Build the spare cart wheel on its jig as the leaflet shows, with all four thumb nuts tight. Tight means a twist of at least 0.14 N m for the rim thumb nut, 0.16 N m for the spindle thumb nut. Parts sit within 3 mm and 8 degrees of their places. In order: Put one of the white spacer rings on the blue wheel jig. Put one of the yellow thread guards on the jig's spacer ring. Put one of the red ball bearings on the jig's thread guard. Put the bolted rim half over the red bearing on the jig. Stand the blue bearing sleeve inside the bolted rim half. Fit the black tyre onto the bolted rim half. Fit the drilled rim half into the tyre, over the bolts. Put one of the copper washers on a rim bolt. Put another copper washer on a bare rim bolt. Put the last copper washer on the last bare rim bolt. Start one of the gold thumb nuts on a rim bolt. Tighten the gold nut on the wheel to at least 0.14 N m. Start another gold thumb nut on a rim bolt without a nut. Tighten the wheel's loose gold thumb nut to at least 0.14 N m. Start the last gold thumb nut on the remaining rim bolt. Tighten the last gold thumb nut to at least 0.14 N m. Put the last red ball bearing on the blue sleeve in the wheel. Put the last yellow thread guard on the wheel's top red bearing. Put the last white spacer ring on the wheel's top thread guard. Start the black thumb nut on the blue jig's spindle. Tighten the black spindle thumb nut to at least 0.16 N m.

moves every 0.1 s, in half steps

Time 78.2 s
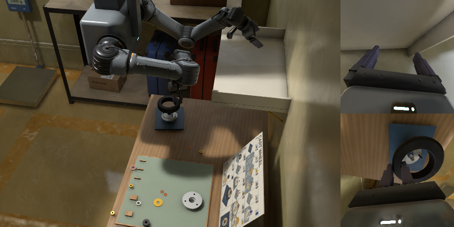C544 R508839624500600500402500479024e517739559 L612755649565571526496469595094e524771681

hold
R503514499
R503530499
R500544500
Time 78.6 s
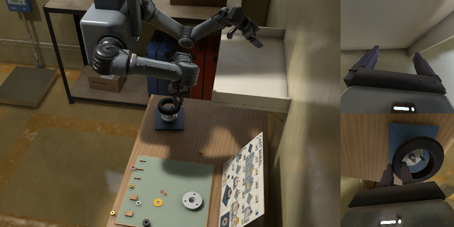C544 R509844624500600500402500479024e517741559 L612755649565571526496469595094e524771681

R501550498
R501542498
R501528498
R500520500
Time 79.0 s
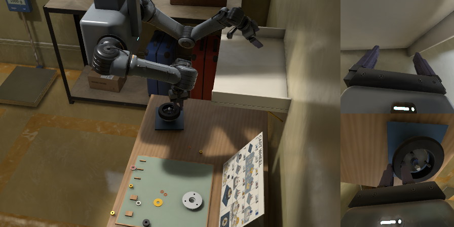C544 R509853624500600500402500479024e515746560 L612755649565571526496469595094e524771681

R501518498
R500516500
R500514500
hold
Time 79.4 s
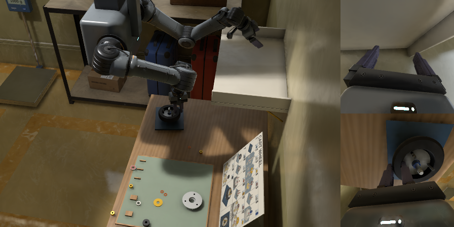C544 R509856624500600500402500479024e514749561 L612755649565571526496469595094e524771681

hold
hold
R500500500500500500530
hold
hold
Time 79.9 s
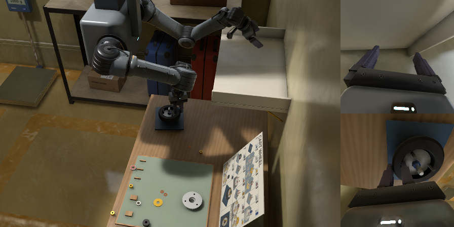C544 R509856624500600500402500479024e514749561 L612755649565571526496469595094e524771681

hold
hold
hold
hold
hold
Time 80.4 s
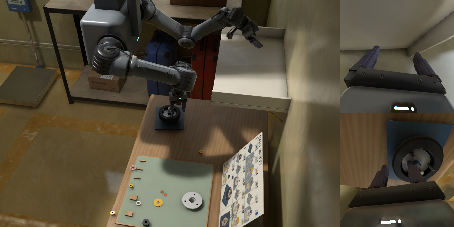C544 R509856624500600500402500479054e514749561 L612755649565571526496469595094e524771681

R500490500
R500470500
R501454498
R502444496500498500500e513462489
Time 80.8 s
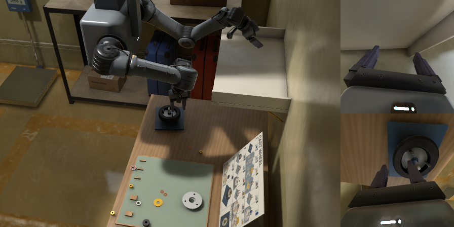C544 R509850624500600500402500479054e515746559 L612755649565571526496469595094e524771681

R502450479500494500500e513460475
R507470445500488500500e509468446
R509488414500486500500e503476422
R511500399499486502500e497478408
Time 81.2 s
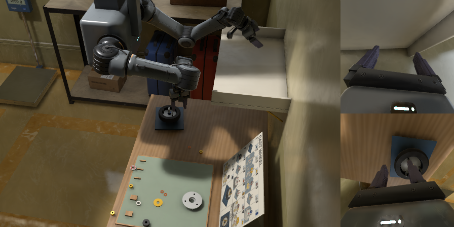C544 R510843613501600500404501471054e517738548 L612755649565571526496469595094e524771681

R510506396499486502500e491480407
R511506395500486500500e484480407
R513508396500486500500e479476407
R511508395500486500500
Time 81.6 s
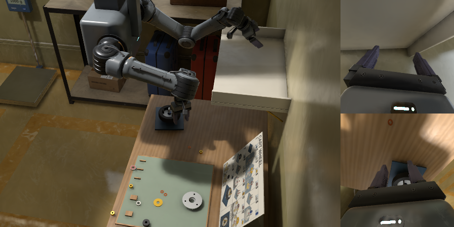C544 R512844589500600500408500461054e513733528 L612755649565571526496469595094e524771681

R513508396500484500500
R513508396500484500500e456488408
R512508393500486500500e445498407
R511508395500486500500e436508411
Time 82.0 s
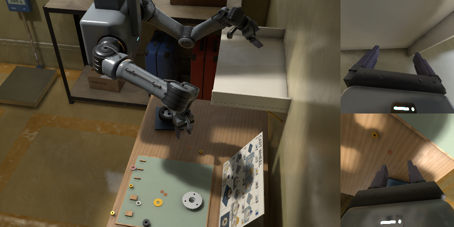C544 R514846566500600500413500451054e503731508 L612755649565571526496469595094e524771681

R511508395500484500500e434504419
R511508395500484500500e437494430
R511508395500486500500e434502437
R513506396500486500500
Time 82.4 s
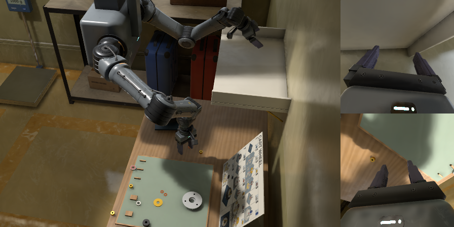C544 R517848543500600501419500441054e488731492 L612755649565571526496469595094e524771681

R512508393500484500500
R514508394498484499500e449496464
R511508395498486499500e449504468
R511508395500486500500
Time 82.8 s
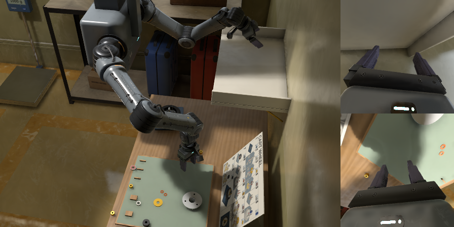C544 R519849519500600500427500432054e476731483 L612755649565571526496469595094e524771681

R514506394500484500500
R513506396500484500500e464502483
R511506399500486500500
R508508404498486499500
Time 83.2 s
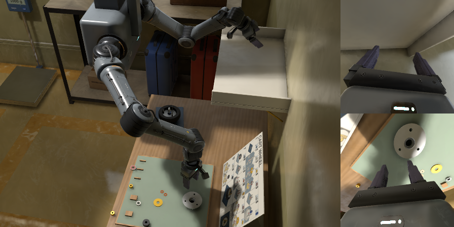C544 R521851498500600501434500425054e469731480 L612755649565571526496469595094e524771681

R509506423498488499500
R506504451500494500500
R504502475500496500500
R501500489
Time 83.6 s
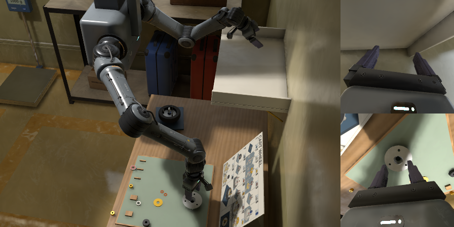C544 R522852483500600500440500420054e468731480 L612755649565571526496469595094e524771681

R501500498
hold
hold
R500500500500500500540
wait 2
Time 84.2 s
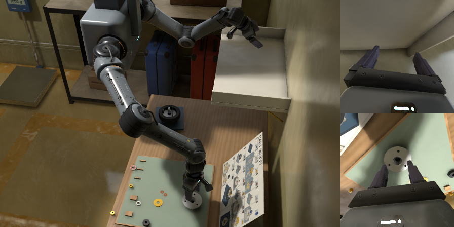C544 R522852483500600500440500420055e468731480 L612755649565571526496469595094e524771681

hold
hold
hold
hold
hold
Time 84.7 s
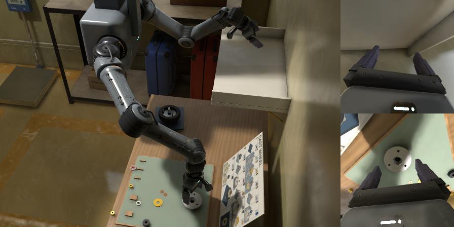C544 R522852483500600500440500420094e468731480 L612755649565571526496469595094e524771681

R499508502
R497524501
R498536499
R498540499
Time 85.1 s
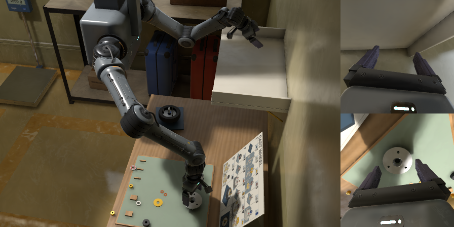C544 R522856483500600500440500420094e470734481 L612755649565571526496469595094e524771681

R500536500
R500530500
R500518500
R500508500
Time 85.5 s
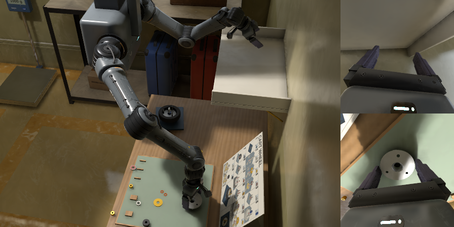C544 R522863483500600500440500420094e472738483 L612755649565571526496469595094e524771681

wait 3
R498500499500500500485
hold
R500500500
hold
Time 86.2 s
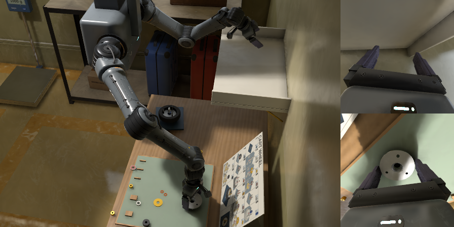C544 R522863483500600500440500420094e472738483 L612755649565571526496469595094e524771681

hold
hold
hold
hold
R500490500
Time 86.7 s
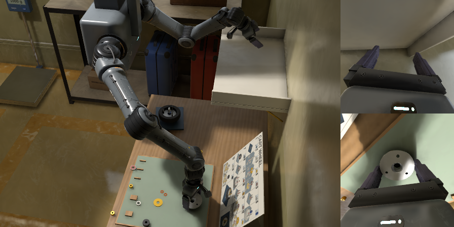C544 R522863483500600500440500420089e472738483 L612755649565571526496469595094e524771681

R500472500500502500500
R498450512
R492428532500504500500
R484428555500506500500e468458479
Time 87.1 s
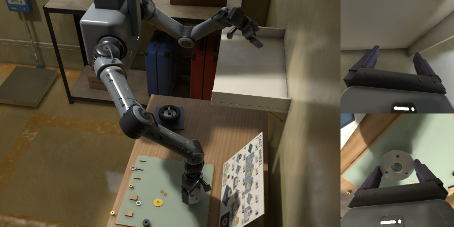C544 R521853487500600500439500421089e467732479 L612755649565571526496469595094e524771681

R479442577500506500500e478472486
R475460593500504500500e494482494
R473470597500504500500
R472478599502504501500
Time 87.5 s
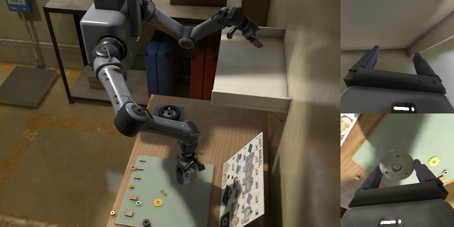C544 R516843506501600499436500423089e465727478 L612755649565571526496469595094e524771681

R471486600
R473492601500502500500
R473492601500504500500
R471494600
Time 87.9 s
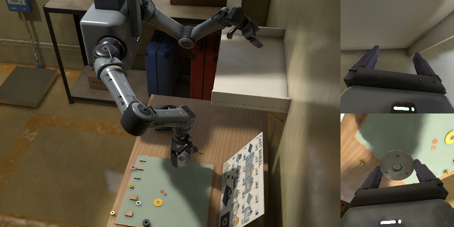C544 R510841528501600500434500425089e471730481 L612755649565571526496469595094e524771681

R471494600502502501500e555512534
R471494600502504501500
R474494600500504500500
R471494600500504500500
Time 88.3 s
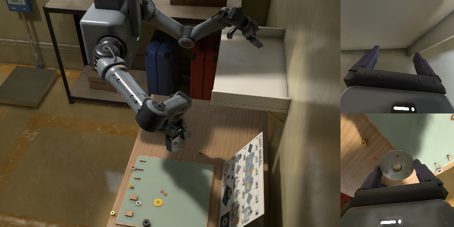C544 R504839550501600500432500427089e484734489 L612755649565571526496469595094e524771681

R470494602
R473494601500504500500e571524579
R471494600e568524589
R471494600499504502500e561528594
